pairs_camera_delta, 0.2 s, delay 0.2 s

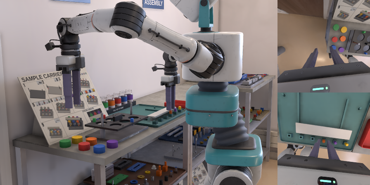R 161 74 1851, 2 98 17, 51 -16 85, 29. L -227 36 1264, 2 98 18, 27 -17 95, 53. Base. Camera 446, -2 -99 -17

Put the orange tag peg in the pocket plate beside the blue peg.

R: position x=+0 y=+18 z=+3 | L: position x=+0 y=+0 z=+0 rotation rx=+0.0 ry=+0.0 rz=-0.1 | base forward=+0 left=+0 turn_left=+0.0
